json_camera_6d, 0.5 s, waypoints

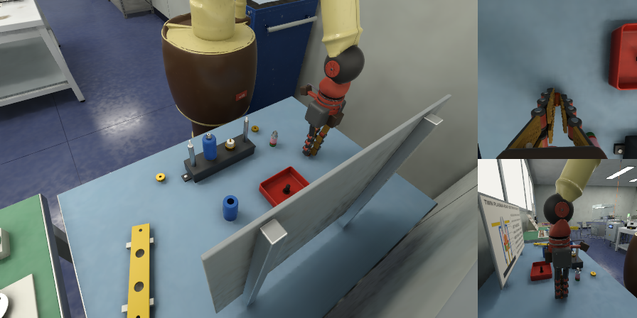R 220 -32 732, -4 64 76, -82 41 -39, 9. Camera 1377, 4 -64 -76
{"arm": {"position": [0.220, -0.032, 0.732], "rotation": [0.570, 0.645, -0.510, -0.821, 0.413, -0.395], "gripper": 0.009}}

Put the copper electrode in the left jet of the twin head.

{"arm": {"position": [0.221, -0.042, 0.720], "rotation": [0.570, 0.644, -0.511, -0.821, 0.414, -0.394], "gripper": 0.000}}
